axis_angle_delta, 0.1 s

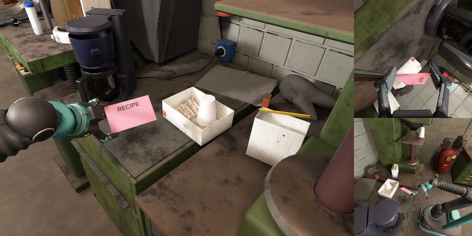R 429 79 906, 71 35 -61, 21 72 66, 75. Camera 236 -411 1306, 52 58 -62, 74 -67 -1

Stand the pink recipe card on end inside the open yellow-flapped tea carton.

position: 1.6 -1.5 2.4; rotation: 0.95 -0.06 -0.29 10.2; gripper: 6.9
